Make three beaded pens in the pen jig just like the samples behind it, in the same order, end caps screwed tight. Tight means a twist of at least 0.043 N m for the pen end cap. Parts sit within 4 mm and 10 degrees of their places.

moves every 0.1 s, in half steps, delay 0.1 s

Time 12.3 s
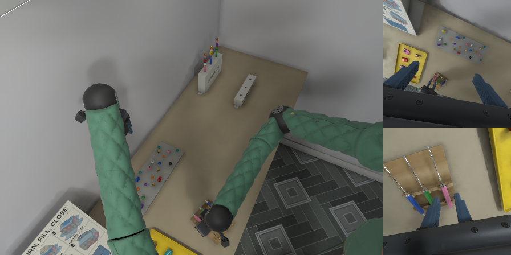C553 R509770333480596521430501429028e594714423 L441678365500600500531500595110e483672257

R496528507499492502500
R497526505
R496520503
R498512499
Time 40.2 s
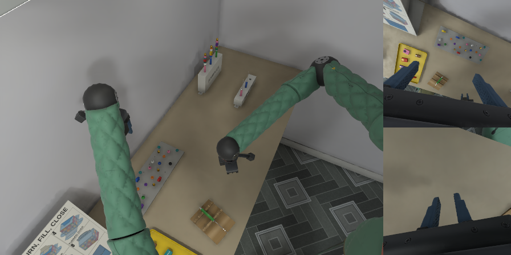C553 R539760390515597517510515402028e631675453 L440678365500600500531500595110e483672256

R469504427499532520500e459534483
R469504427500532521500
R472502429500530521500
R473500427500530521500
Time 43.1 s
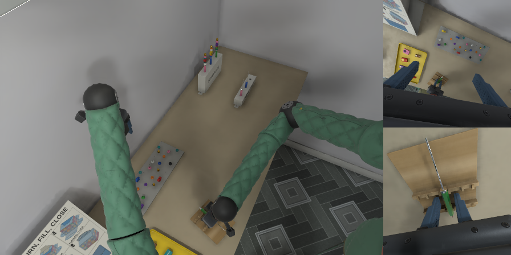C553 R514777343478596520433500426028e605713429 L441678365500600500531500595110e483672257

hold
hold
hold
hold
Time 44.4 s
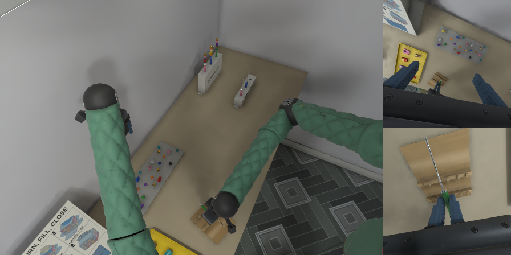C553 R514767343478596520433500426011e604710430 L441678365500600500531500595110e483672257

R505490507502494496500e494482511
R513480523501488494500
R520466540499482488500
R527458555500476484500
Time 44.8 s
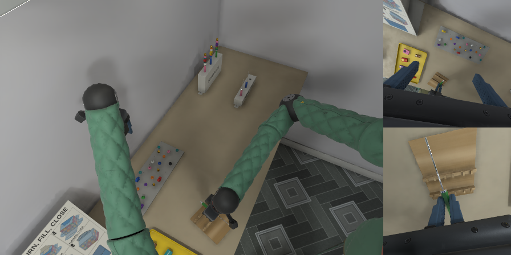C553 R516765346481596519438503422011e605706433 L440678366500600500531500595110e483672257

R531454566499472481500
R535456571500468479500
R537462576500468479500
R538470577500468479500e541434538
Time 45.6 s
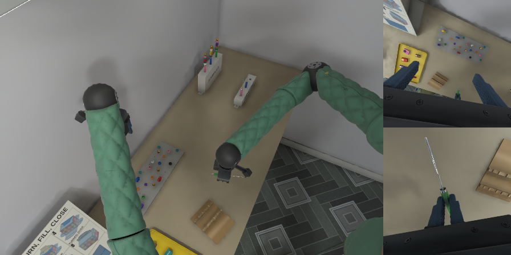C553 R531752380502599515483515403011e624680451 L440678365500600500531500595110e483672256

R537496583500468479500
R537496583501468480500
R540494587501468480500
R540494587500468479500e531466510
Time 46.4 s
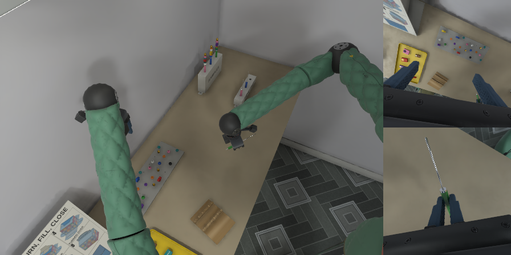C553 R547751418524595520534511407011e644662457 L441678365500600500531500595110e483672256

R540494587501470480500
R538494586501470480500
R536494585501468480500
R537496588503468481500
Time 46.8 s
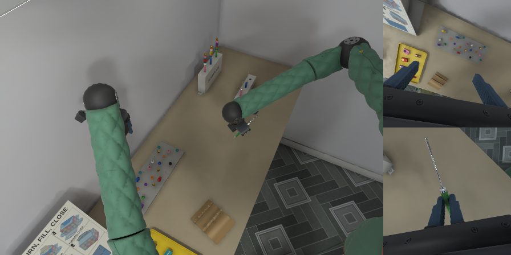C553 R556751438532591527557504418011e651657458 L441678366500600500531500595110e483672256

R535496584511468488500
R531496582518468496500
R530494584522468498500
R530494584522468498500
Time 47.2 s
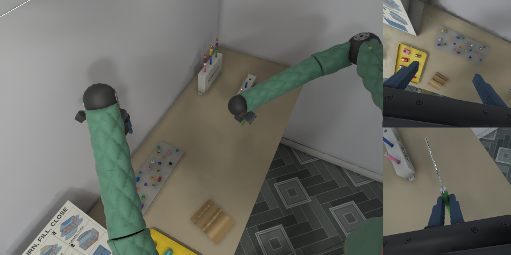C553 R563751458531585543575506434011e659652458 L440678366500600500531500595110e483672256

R530496584522468498500
R528496583522468498500
R527496582522468498500
R527496582522468498500
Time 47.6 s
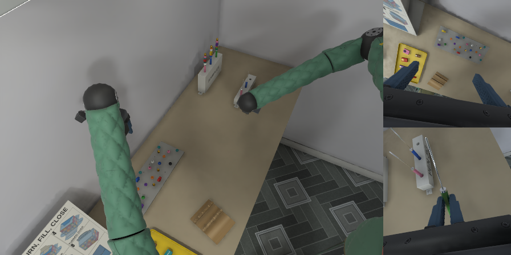C553 R569750477520576562589512456011e667647457 L441678365500600500531500595110e483672256

R527494582522468498500
R527494580521468500500
R529496581519468499500
R529494581520468497500
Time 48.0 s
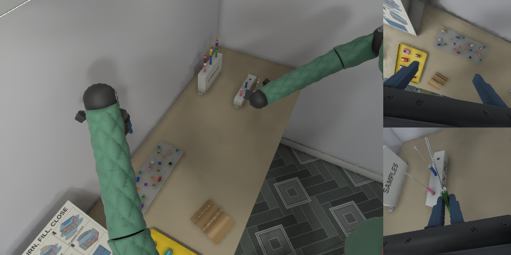C553 R575750495505565575597515480011e675642455 L441678366500600500531500595110e483672256

R528494579522466498500
R526494579521466500500
R526496584519468499500
R528494592519470499500
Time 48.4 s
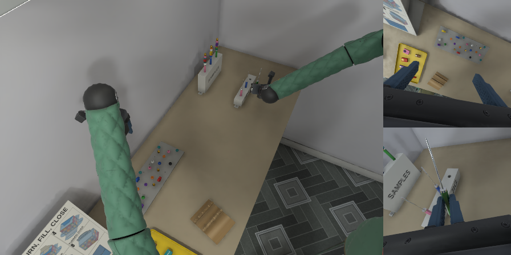C553 R581750514487554583599514507011e682636454 L441678365500600500531500595110e483672256

R523494589519468499500
R513496582521468500500
R504496570521468500500
R493498560519468499500
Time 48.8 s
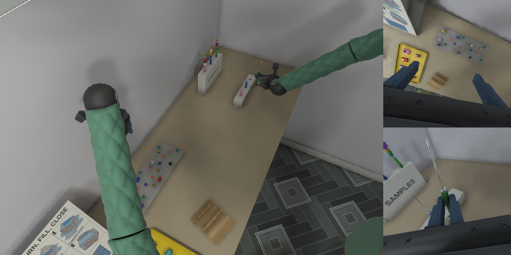C553 R585750533468541585595509531011e684634453 L441678366500600500531500595110e483672256

R478502554519468499500
R467506548517472498500
R473508533513480498500
R483508516507488499500
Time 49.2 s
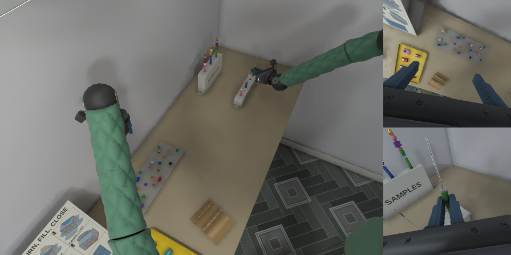C553 R580751546451531581586501551011e680639454 L440678366500600500531500595110e483672256

R494504503504494502500
R499498497
hold
hold
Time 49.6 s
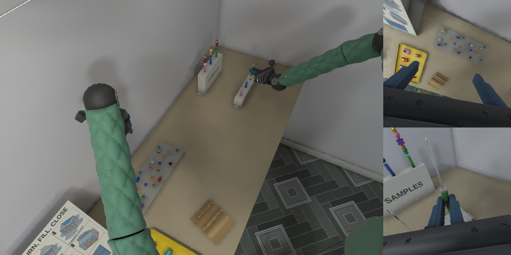C553 R578753547447529580584500555011e679641455 L441678366500600500531500595110e483672256

R499508497
R499520497
R500528496
R502530496
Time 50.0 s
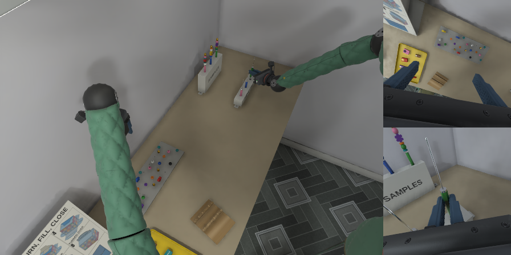C553 R578756547447529580584500555011e677643455 L441678365500600500531500595110e483672256

R502530496e462538507
R501528498
R498524499
R499522497
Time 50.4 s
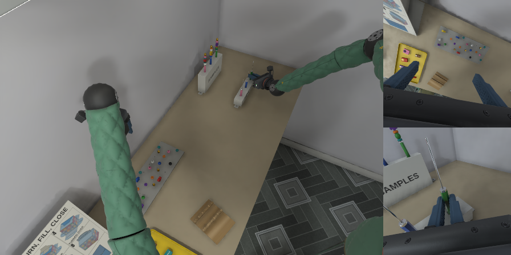C553 R578763547447529580584500555011e673647455 L441678366500600500531500595110e483672256

R501514498
hold
hold
R499498497500498500517
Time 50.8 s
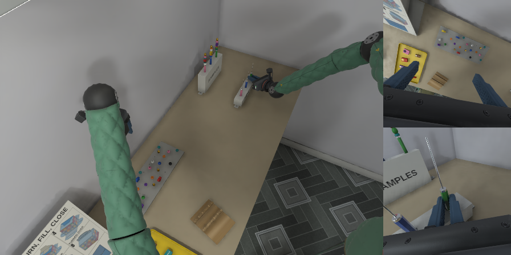C553 R578766547448529580584500555011e671650456 L441678365500600500531500595110e483672256

hold
hold
hold
hold
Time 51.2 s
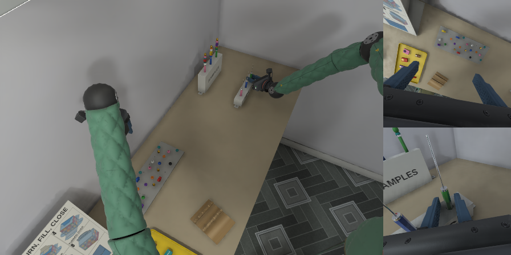C553 R578767547447529580583500555028e671650456 L441678366500600500531500595110e483672256

hold
R505492496
R513488484
R519480469
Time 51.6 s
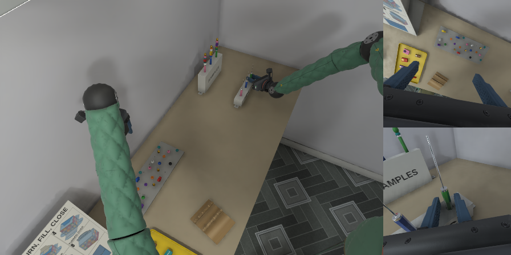C553 R578766546447529580583500555028e671650456 L440678365500600500531500595110e483672256

R521470448496502498500
R520460429492504498500
R502452420488504496500
R483448412482506495500
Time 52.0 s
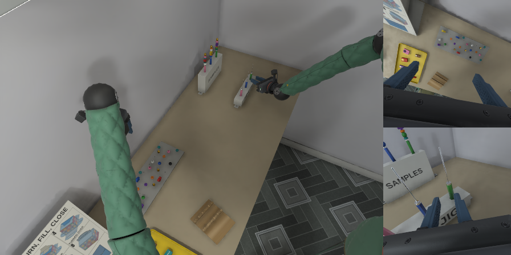C553 R582760534449533580585501553028e679642454 L441678366500600500531500595110e483672256

R471448410479508493500
R466452411477508492500
R457462414475508491500
R448470415474508493503
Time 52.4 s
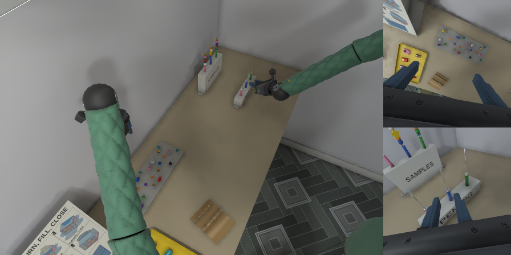C553 R576750515456548576588505548028e686632452 L440678365500600500531500595110e483672256

R435484418476508494500
R428494423477508492500
R423500427477508492496
R420502428477508492495
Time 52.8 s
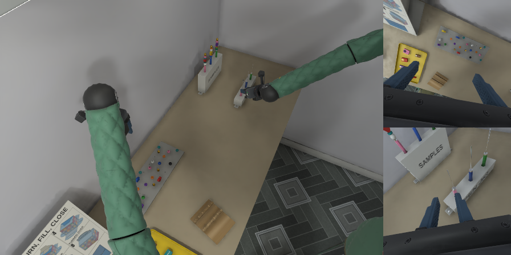C553 R561747498464564568591508541031e683634453 L441678366500600500531500595110e483672256

R422504429477508492500
R422504429477508492500
R423504427477508492500e423552513
R423504427477508492500
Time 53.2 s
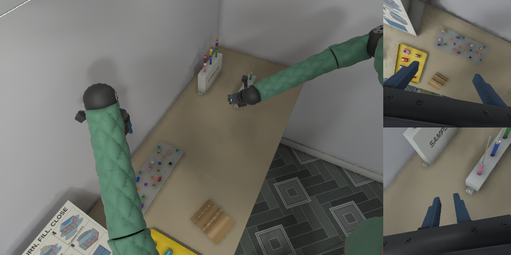C553 R544749483472577558594509534026e672644456 L440678366500600500531500595110e483672256

R422502429479508493500
R423506427479508493500
R424504430479508493500
R421502426477508492500
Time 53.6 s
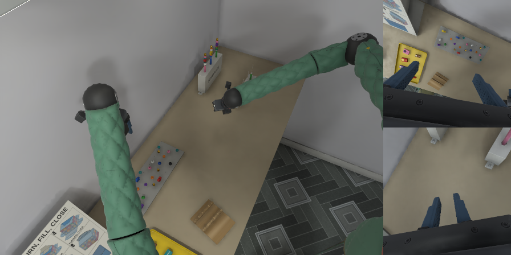C553 R526751468480587546596509526026e656653458 L440678365500600500531500595110e483672256

R423502427477508492500
R420502425476508494503e396542490
R424504430479508493500
R420502428479508493495
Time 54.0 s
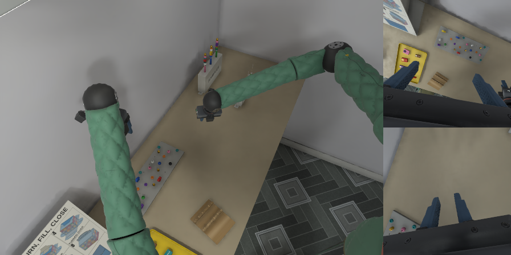C553 R509752452487594530598507519029e638661457 L440678366500600500531500595110e483672256

R424502430479508493500
R421500426477508492500
R420500428479508493500
R424502430480508494500e400534467
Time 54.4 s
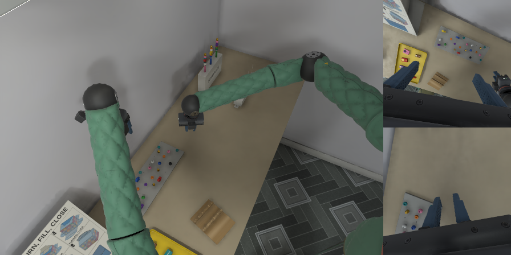C553 R491754437495599514599504512024e618669453 L440678365500600500531500595110e483672256

R434508437480508494500e408532465
R443516445482508495500e418534463
R468530467488504496500
R488542484
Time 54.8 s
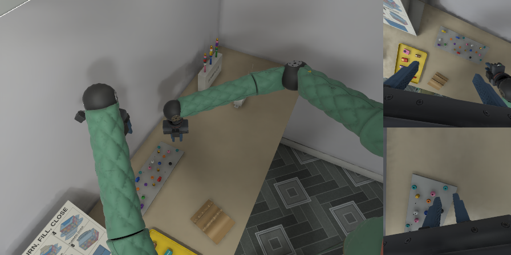C553 R477757424500600501600500506024e601675447 L440678365500600500531500595110e483672256

R502546496
R502546496
R501542498
R501534498
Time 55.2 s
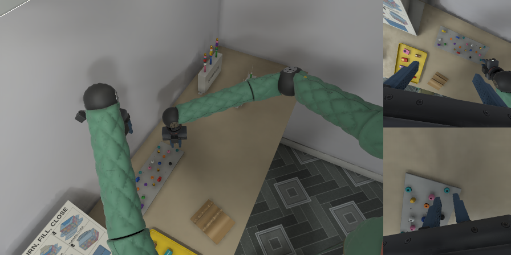C553 R476768424500600500600500506024e598680444 L441678366500600500531500595110e483672256

R503518499
R502504496
hold
hold
hold
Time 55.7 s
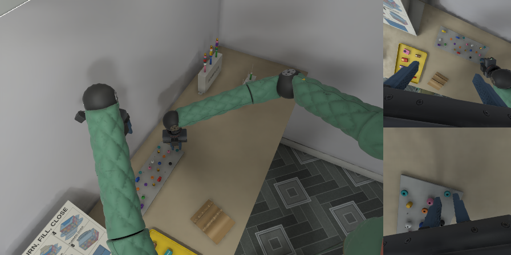C553 R476772424500600500600500506024e597682443 L440678365500600500531500595110e483672256

hold
R502506501
R502516501
R502522501
R501520498
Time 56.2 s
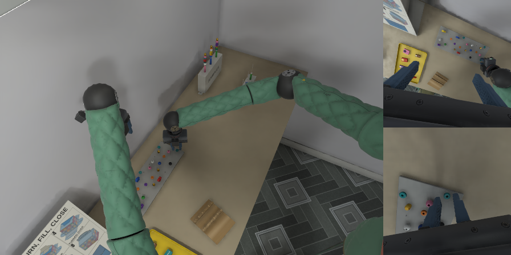C553 R476774424500600500600500506024e597683442 L440678365500600500531500595110e483672256

R501512498
hold
hold
R504496497502500501486
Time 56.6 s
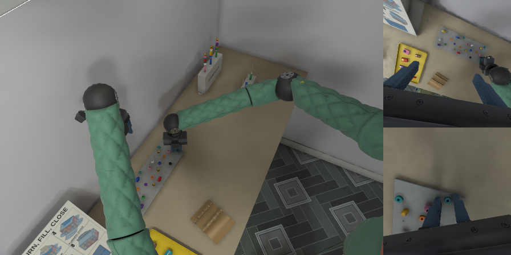C553 R476778424500600500600500506024e597685441 L440678366500600500531500595110e483672256

hold
hold
hold
R501494498
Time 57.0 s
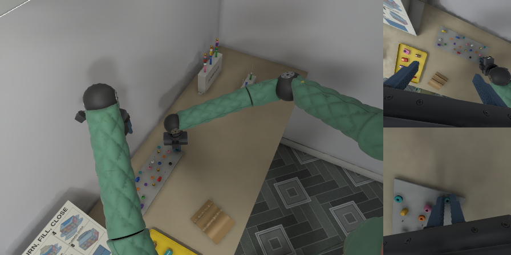C553 R476778424500600501600500506013e597685442 L441678365500600500531500595110e483672256

R501474498
R501454498
R502450496e490486502
R502454496e486486501
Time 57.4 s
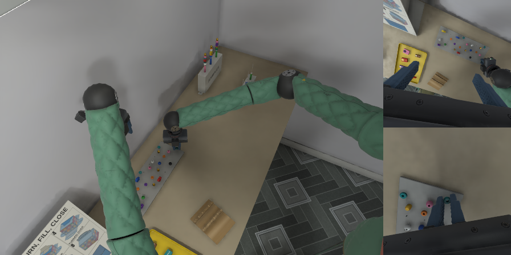C553 R476772424499600501600501506014e598683443 L440678366500600500531500595110e483672256

R501474498
R501490498
hold
hold
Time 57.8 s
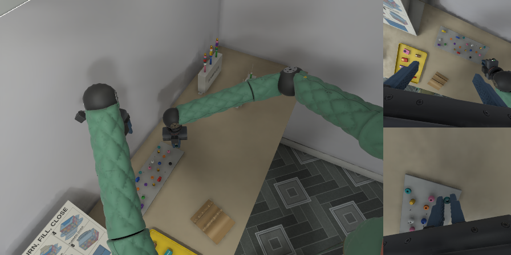C553 R476768424500600501600500506014e598680444 L440678365500600500531500595110e483672256

R518490512500502500500
R540482528500504500500
R561474544499508502500
R571470554500508500500
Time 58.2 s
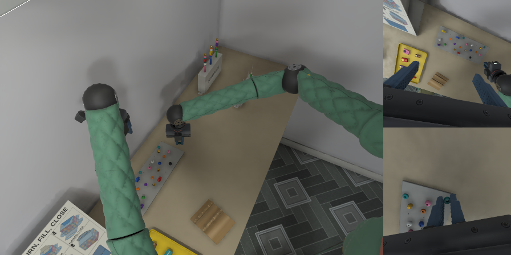C553 R482766429499600501600501504014e602679446 L440678366500600500531500595110e483672256

R575470558498508499500
R577470559498510499500
R577470559500510500500
R578470557500508500500e557468517
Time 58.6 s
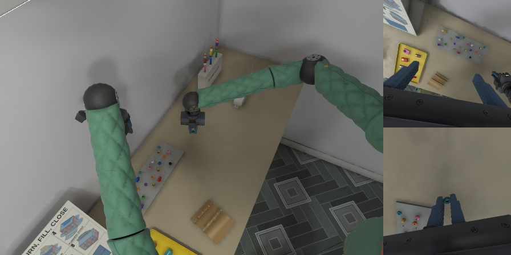C553 R498760442499600500600501497014e619672452 L441678366500600500531500595110e483672256

R581468561500508500500
R581466561500510500500
R581470557501510498500
R580470558501508498500
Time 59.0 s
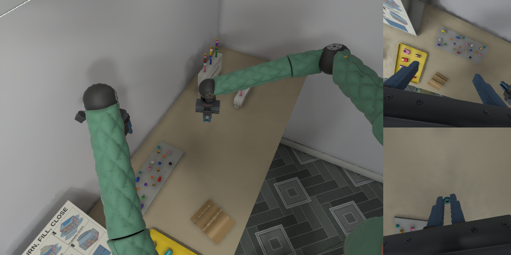C553 R516754456499600500599501489014e636663456 L441678365500600500531500595110e483672256

R578470557500508500500
R581470561500510500500
R580470558500510500500
R581468561500510500500
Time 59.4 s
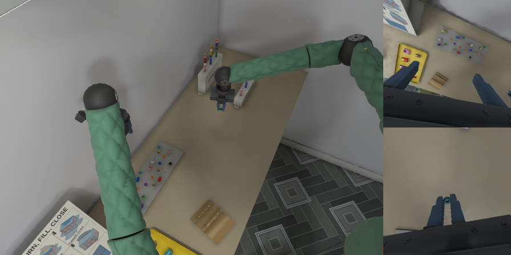C553 R533748469499600500598501483014e652654458 L441678366500600500531500595110e483672256

R577470559500508500500
R576470561500506500500
R575470563500506500500
R574472565501508498500
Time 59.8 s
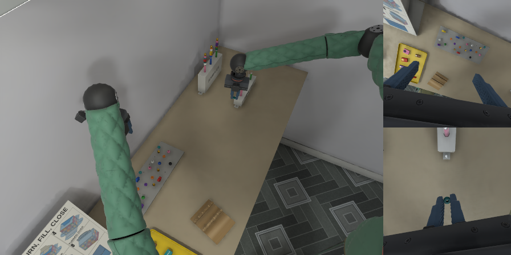C553 R550742483499600500597501477014e667645457 L441678365500600500531500595110e483672256

R575472567501508498500
R573472568500508500500
R569474575500510500500
R559478577500512500500
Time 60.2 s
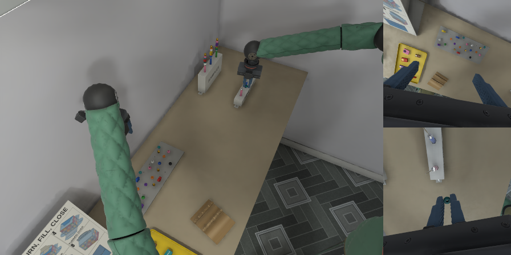C553 R566737499500600500596500471014e677637455 L441678366500600500531500595110e483672256

R550484585500512500500
R539490589502510501500
R533494595503510499500
R528494596503510499500
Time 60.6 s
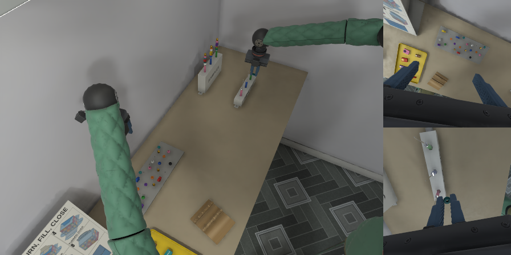C553 R576735519499600500593501463014e679635455 L441678365500600500531500595110e483672256

R519496596500510500500
R509498593502510501500
R501502571503506499500
R496502546503504499500e436540509
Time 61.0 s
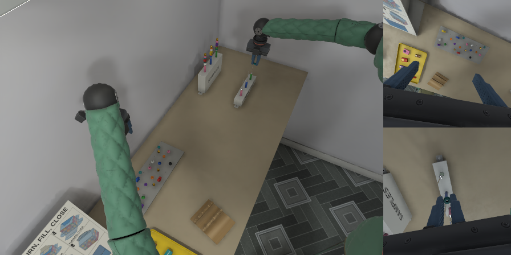C553 R579735540499600500590500456014e671641456 L440678366500600500531500595110e483672256

R497498523
hold
hold
hold
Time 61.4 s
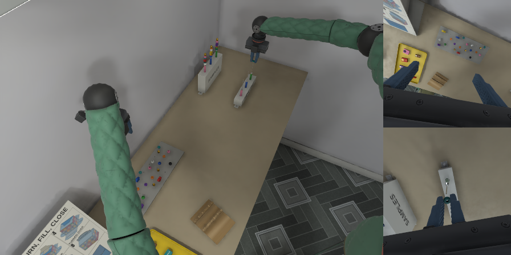C553 R579736544500600501589501455014e667644457 L440678366500600500531500595110e483672256

hold
hold
R504508505
R508518511
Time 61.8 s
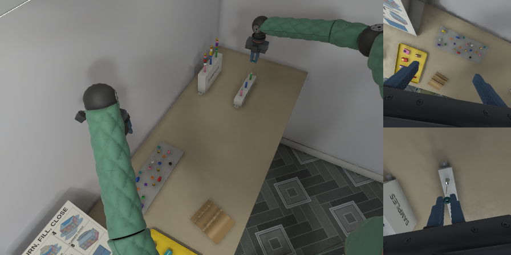C553 R578736545500600501589501455014e666644457 L441678365500600500531500595110e483672256

R505514507
hold
R504494497
hold
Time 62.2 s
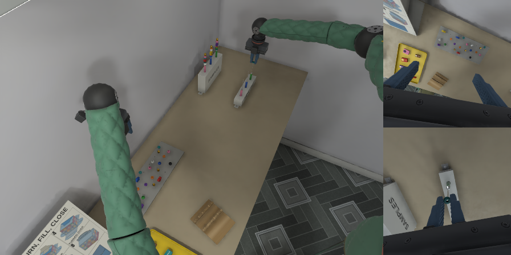C553 R579739546500600500589501455014e665645457 L440678366500600500531500595110e483672256

hold
hold
hold
R500498496
R499500493
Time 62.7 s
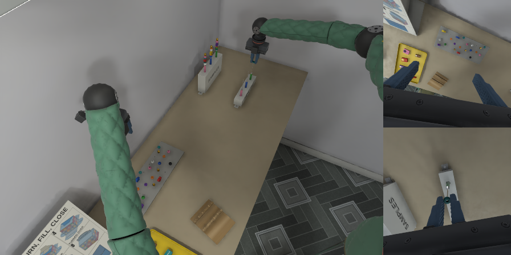C553 R579739546500600501589501455014e665645457 L441678365500600500531500595110e483672256

R499504493
R499504493
R500504496
R502506496
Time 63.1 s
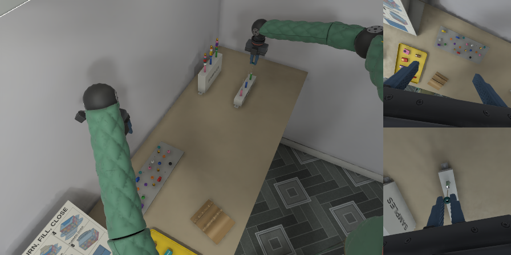C553 R579741545500600501589501455014e665646457 L441678365500600500531500595110e483672256

R504516497
R504530497
R504544497
R502554496
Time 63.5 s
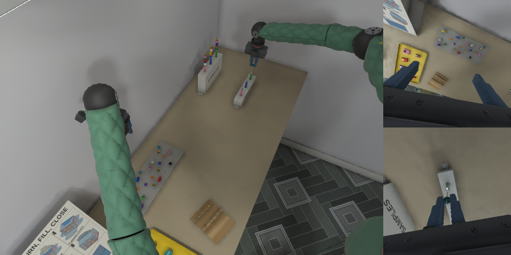C553 R579745546500600500589501455014e663647457 L441678365500600500531500595110e483672256

R500548496
R502536496
R502518496
hold
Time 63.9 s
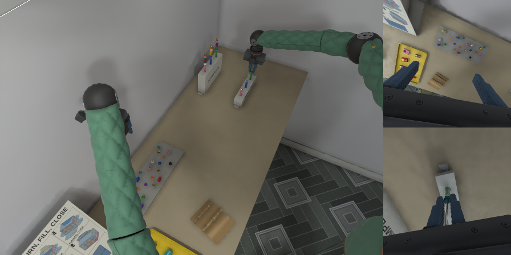C553 R579757545500600500589500455014e660652457 L440678366500600500531500595110e483672256

hold
hold
hold
R501494498
hold
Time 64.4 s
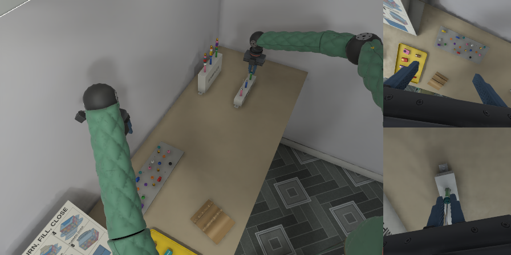C553 R579757545500600500589501455013e659653457 L441678365500600500531500595110e483672256

R502494496
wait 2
R502494496500500500515
R502496496500500500509
R501496498
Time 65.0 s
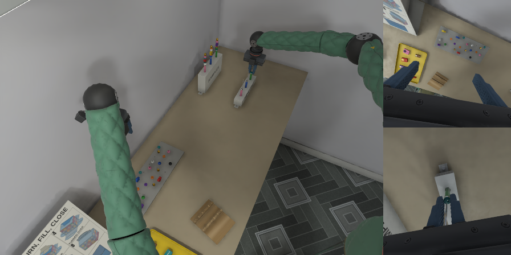C553 R579757545500600500589500455013e660652457 L441678365500600500531500595110e483672256

hold
R502492496
R502478496
R503458499
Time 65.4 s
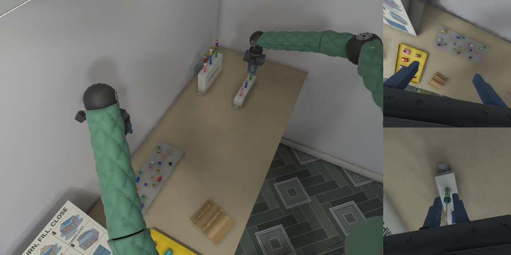C553 R579757545500600500589500455022e660652457 L440678366500600500531500595110e483672256

R503432499
R503414495
R509410480500502500500
R512424456
